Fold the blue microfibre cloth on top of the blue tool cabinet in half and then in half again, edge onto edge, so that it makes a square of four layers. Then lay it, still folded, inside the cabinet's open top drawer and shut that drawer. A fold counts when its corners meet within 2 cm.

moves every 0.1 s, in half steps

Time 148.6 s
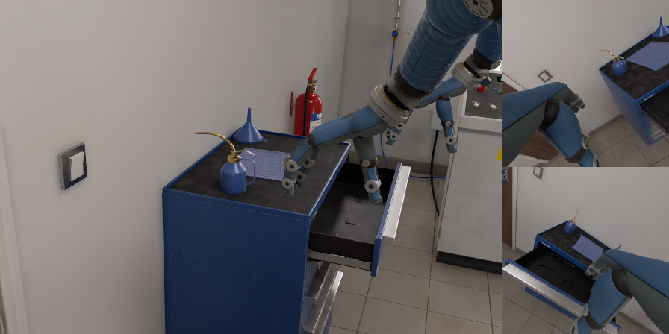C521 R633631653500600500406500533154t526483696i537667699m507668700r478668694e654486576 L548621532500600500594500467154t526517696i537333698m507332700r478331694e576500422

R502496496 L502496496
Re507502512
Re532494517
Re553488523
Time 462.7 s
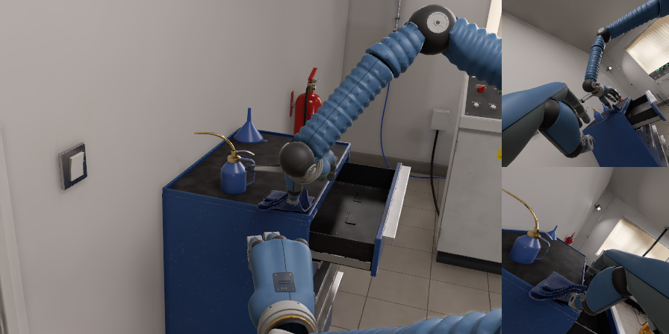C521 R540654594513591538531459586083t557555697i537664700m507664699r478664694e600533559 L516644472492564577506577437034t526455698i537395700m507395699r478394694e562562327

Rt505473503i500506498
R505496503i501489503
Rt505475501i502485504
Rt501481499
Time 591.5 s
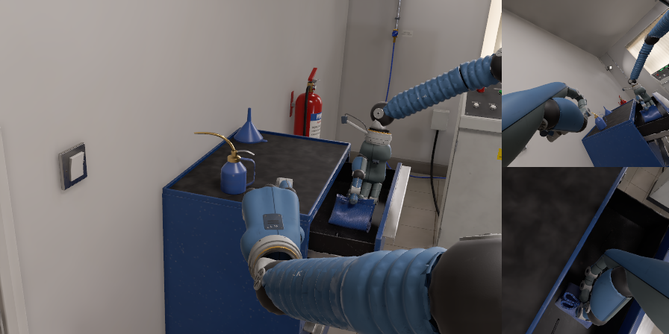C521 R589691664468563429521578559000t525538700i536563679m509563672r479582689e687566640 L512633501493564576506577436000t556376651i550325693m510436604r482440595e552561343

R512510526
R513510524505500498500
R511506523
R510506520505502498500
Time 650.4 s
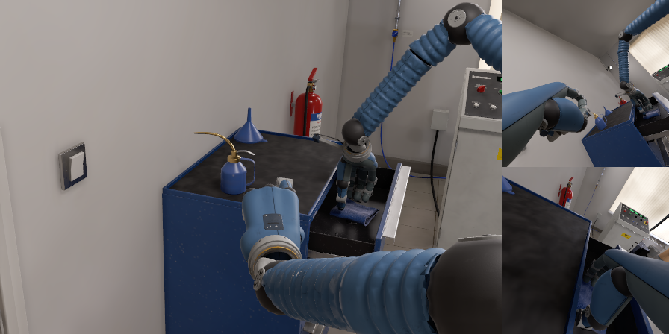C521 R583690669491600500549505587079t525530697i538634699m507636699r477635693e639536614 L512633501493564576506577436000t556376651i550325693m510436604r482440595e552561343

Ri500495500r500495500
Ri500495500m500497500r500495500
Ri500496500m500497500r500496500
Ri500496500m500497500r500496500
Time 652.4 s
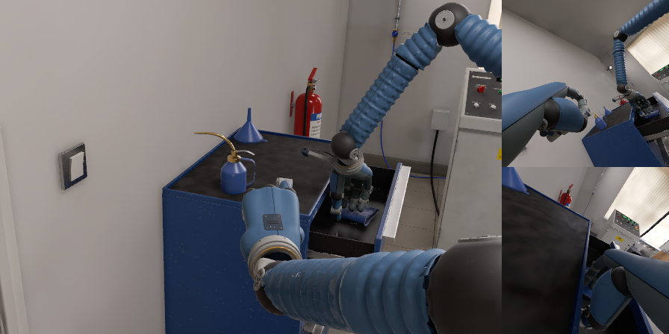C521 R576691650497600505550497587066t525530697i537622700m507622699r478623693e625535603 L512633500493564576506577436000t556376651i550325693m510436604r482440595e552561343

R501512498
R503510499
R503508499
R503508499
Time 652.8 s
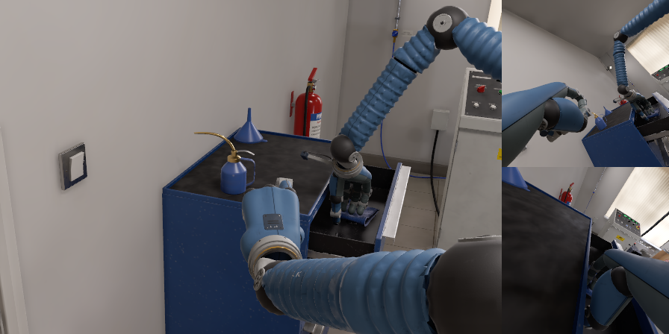C521 R576693650497600505550497587066t525530697i537622700m507622699r478623693e625537603 L512633501493564576506577436000t556376651i550325693m510436604r482440595e552561343

R503506499
hold
R501498498
hold
hold
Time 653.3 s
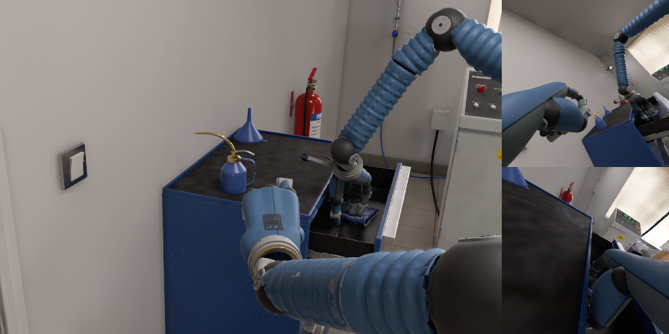C521 R576695650497600505550497587066t525530697i537622700m507622699r478623693e624538603 L512633501493564576506577436000t556376651i550325693m510436604r482440595e552561343

R504496502
R505498504
R506498505
R506498505
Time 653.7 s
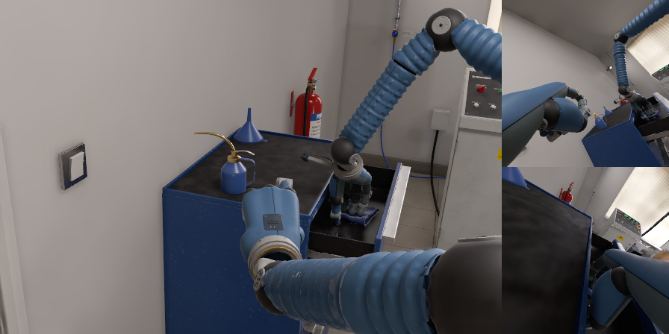C521 R577695651497600505550497587066t525530697i537622700m507622699r478623693e624539604 L512633501493564576506577436000t556376651i550325693m510436604r482440595e552561343

R506496505
R506496505
R505496504
R505498504
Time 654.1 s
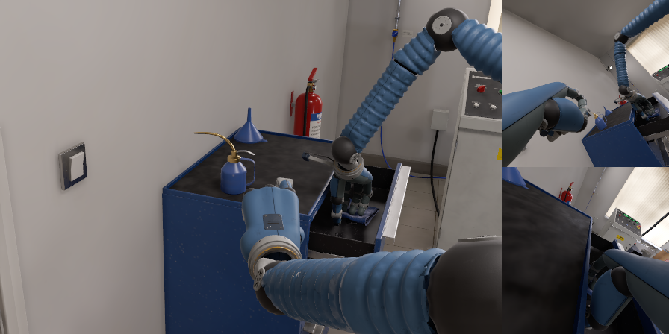C521 R578695652497600504550497587066t525530697i537622700m507622699r478623693e625539604 L512633501493564576506577436000t556376651i550325693m510436604r482440595e552561343

R504496506
R506498507
hold
hold
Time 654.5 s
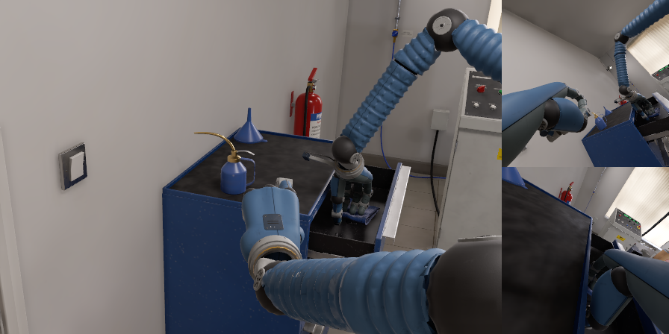C521 R578695654497600504550497587066t525530697i537622700m507622699r478623693e626539605 L512633501493564576506577436000t556376651i550325693m510436604r482440595e552561343

hold
R502488496
R502482496
R501474498
R503474499
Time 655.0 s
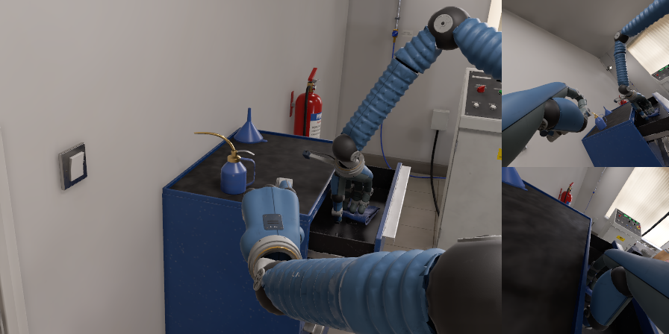C521 R578693653497600505549497587066t525530697i537622700m507622699r478623693e626537605 L512633501493564576506577436000t556376651i550325693m510436604r482440595e552561343

R503476499
R504478497
hold
R501488498
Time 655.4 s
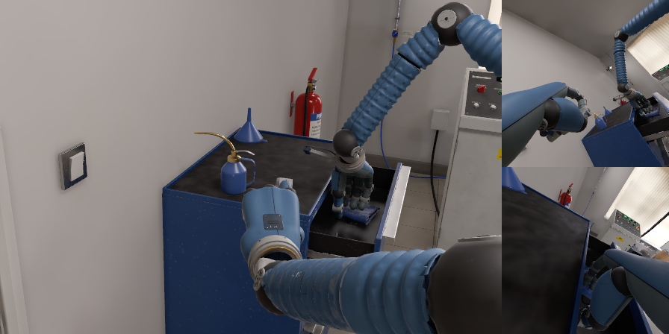C521 R578690653497600505549497587066t525530697i537622700m507622699r478623693e628535605 L512633501493564576506577436000t556376651i550325693m510436604r482440595e552561343

hold
R501496498
hold
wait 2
Rt501507501i501497501m499497501r498497501
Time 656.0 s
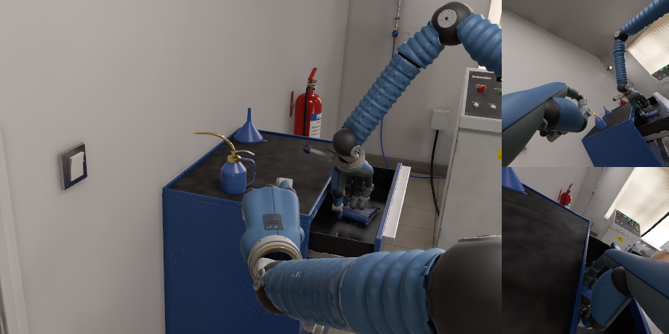C521 R578690653497600505550497587066t525530697i537622700m507622699r478623693e628535605 L512633501493564576506577436000t556376651i550325693m510436604r482440595e552561343

hold
Rt501507500
Rt500505500i500497501m499497501r499497501
hold
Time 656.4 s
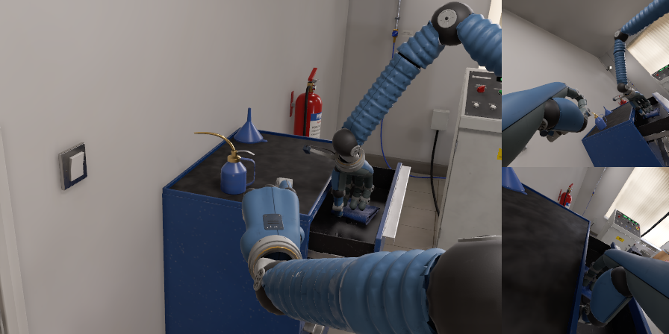C521 R578690653497600505550497587055t526538698i538619701m506619700r476620695e628535605 L512633501493564576506577436000t556376651i550325693m510436604r482440595e552561343

Rm500497501r500497501
Ri500497501m500497501r500497501
Rr500497500
Rm500497501r500496500
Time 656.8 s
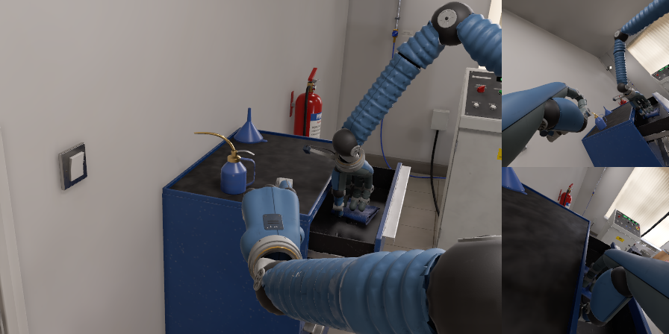C521 R578690653497600505550497587050t526540698i538616702m506615702r476616696e628535605 L512633501493564576506577436000t556376651i550325693m510436604r482440595e552561343

Ri500496500m500497501r501496500
Ri500496500r501496500
Ri499495500m500496500r501496500
Ri499495499m501496499r500496500
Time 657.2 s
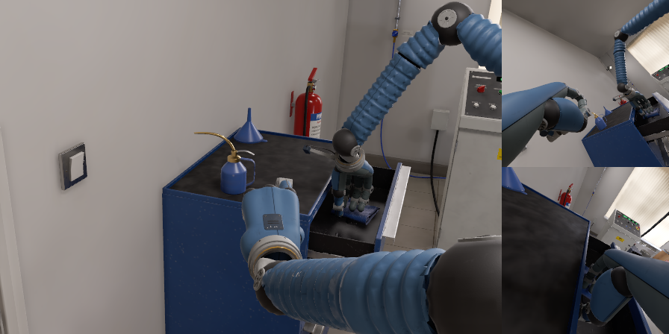C521 R578690653497600505550497587046t526540698i538611702m506612703r477611696e628535605 L512633501493564576506577436000t556376651i550325693m510436604r482440595e552561343

R503496499i500495499m501495499r500496500
R507496508i500495499m500496499r500496499e494510499
R510496516497500501500i500496500m500496500r500495499e499512506
R513496524i500496500m500496500r500496499e507514514
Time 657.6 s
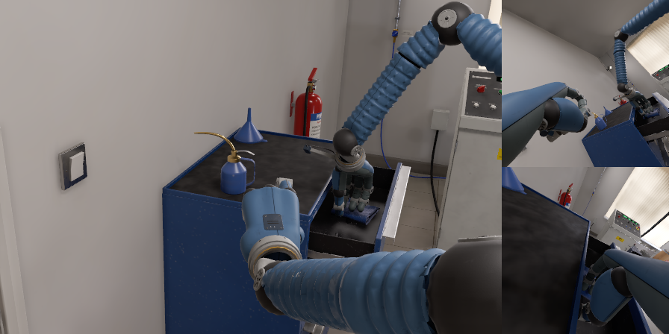C521 R579690655497600504549498587039t526540698i537605701m506606701r477605695e628535605 L512633501493564576506577436000t556376651i550325693m510436604r482440595e552561343

R512496526496502500500i500496500m500496500r501496500e510518520
R514498526497502501500i500495499m500495499r501496500e510518520
R512498526497500501500i499495499m500495499r501496500e509516518
R514498526497500501500i499495499m500495499r500495499e509518518
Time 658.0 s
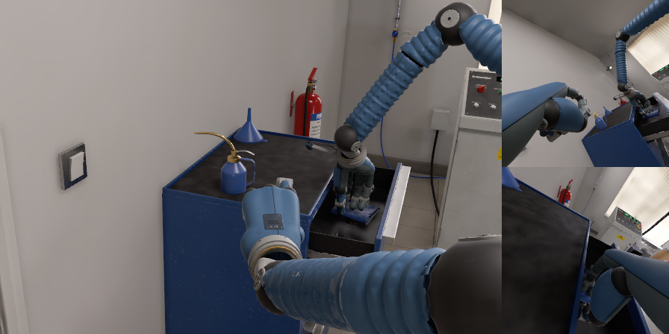C521 R581690659497600501550500586033t526540698i537599701m507600701r478600695e632535609 L512633501493564576506577436000t556376651i550325693m510436604r482440595e552561343

R512496526497500501500i500497499m500496499e512516517
R512494526496502503500e512516517
R513494524496502503500
R515496525
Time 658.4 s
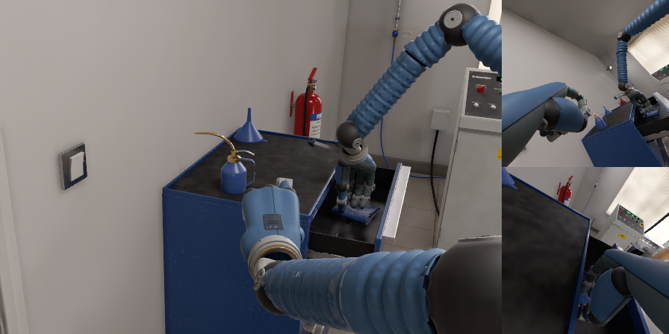C521 R583690664496600499551503586030t526540698i537596700m507596700r478597694e636536612 L512633501493564576506577436000t556376651i550325693m510436604r482440595e552561343

R513496524497500501500
R512496526497500501500
R511496525496500500500
R511494525t500499500
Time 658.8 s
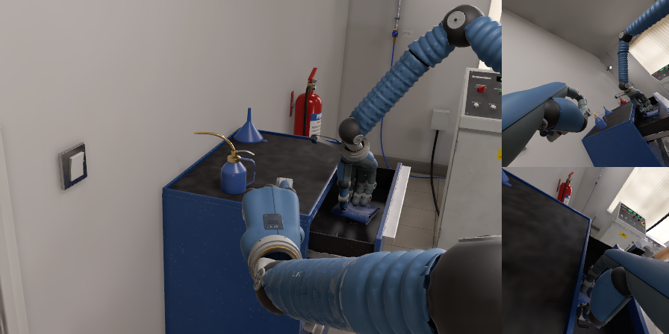C521 R584690669496600496551505586030t526540698i537596700m507596700r478597694e639537615 L512633501493564576506577436000t556376651i550325693m510436604r482440595e552561343

R512496521497502501500
R509496513
hold
R503494499
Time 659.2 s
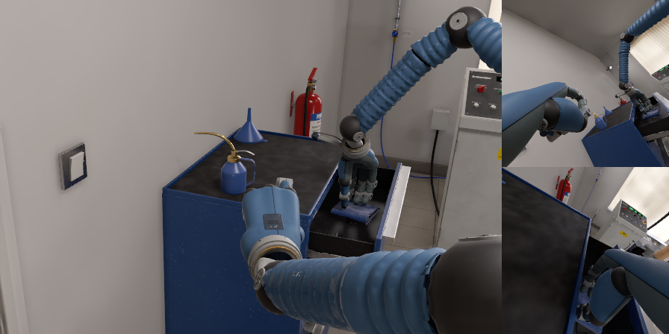C521 R586690672495600495551507585031t526540698i537596700m507596700r478597694e641538617 L512633501493564576506577436000t556376651i550325693m510436604r482440595e552561343

hold
hold
R499500497
R499506497
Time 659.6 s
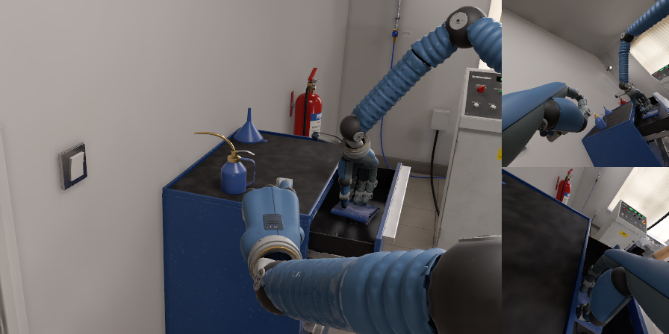C521 R586690672495600495551507585031t526540698i537596700m507596700r478597694e641538617 L512633501493564576506577436000t556376651i550325693m510436604r482440595e552561343

R498510495
R498510495500498500500
R498508495
R500508496
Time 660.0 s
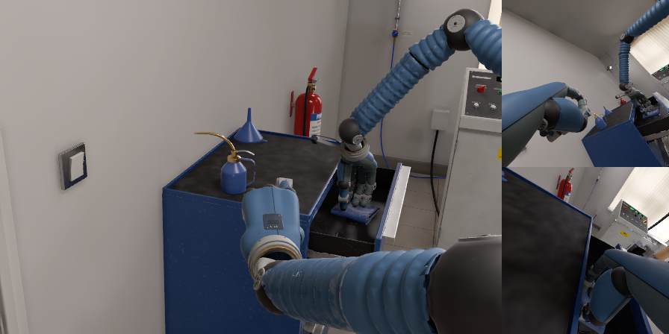C521 R585693672495600495551507586031t526540698i537596700m507596700r478597694e640540617 L512633501493564576506577436000t556376651i550325693m510436604r482440595e552561343

R502506496
R504506497
R503504499
R503504499
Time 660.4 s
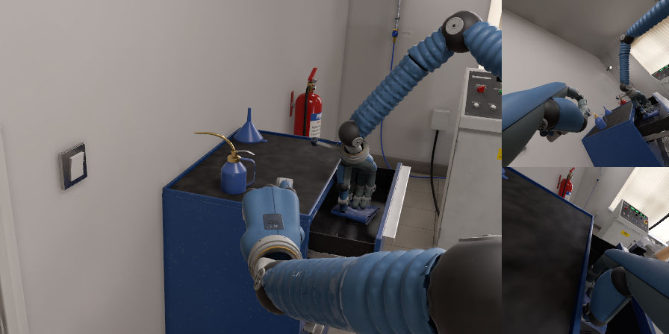C521 R585694671495600495551507586031t526540698i537596700m507596700r478597694e639541617 L512633501493564576506577436000t556376651i550325693m510436604r482440595e552561343

R502502496
R502500496
hold
hold
Rt500504501
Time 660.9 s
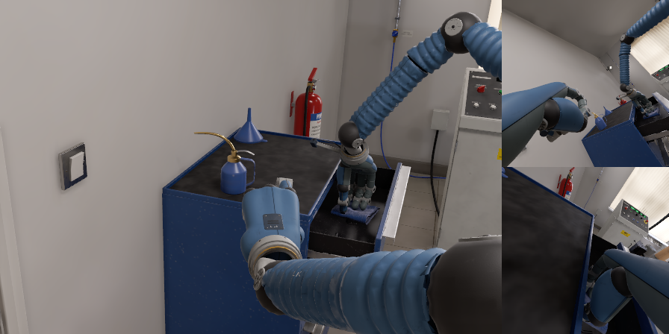C521 R585695671495600495551507586031t526540698i537596699m507596700r478597694e639542617 L512633501493564576506577436000t556376651i550325693m510436604r482440595e552561343

Rt499502501
Rt499503501
Rt500505500
hold
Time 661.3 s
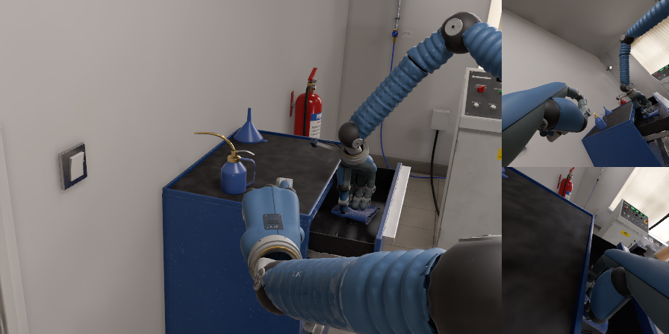C521 R585695671495600495551507586027t525543699i537596699m507596700r478597694e639542617 L512633501493564576506577436000t556376651i550325693m510436604r482440595e552561343

Rt501506500
Rt501506500
Rt501506500
Rt501507499
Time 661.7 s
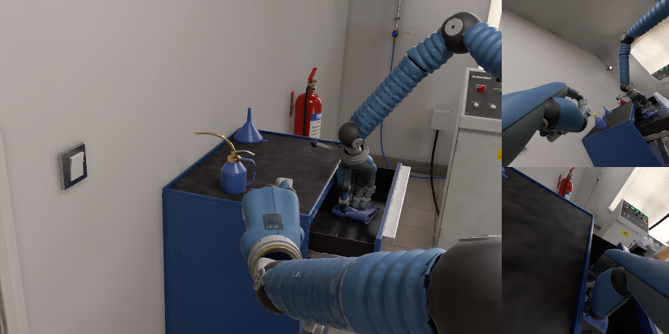C521 R585695671495600495551507586020t526550699i537596699m507596700r478597694e639542617 L512633501493564576506577436000t556376651i550325693m510436604r482440595e552561343

Rt501508499
Rt501508499
hold
hold
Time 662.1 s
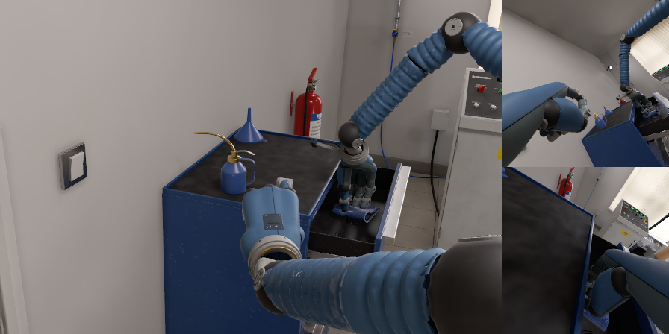C521 R585695671495600495551507586012t528558698i537596699m507596700r478597694e639542617 L512633501493564576506577436000t556376651i550325693m510436604r482440595e552561343

Rt500501500
Rt501506499
hold
hold
hold
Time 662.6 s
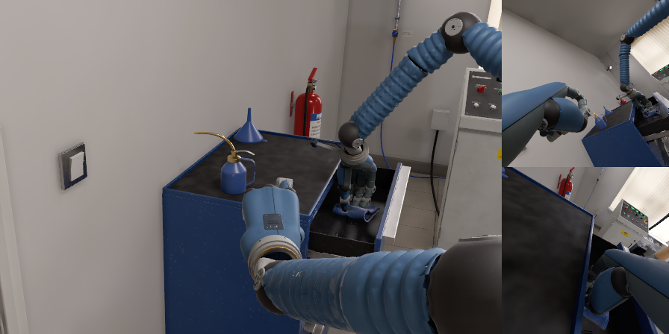C521 R585695671495600495551507586007t528563698i537596700m507596700r478597694e639542617 L512633501493564576506577436000t556376651i550325693m510436604r482440595e552561343

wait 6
R502498496504500500500
R500498496512500497500
R500500491519500493500
R498502490524500491500
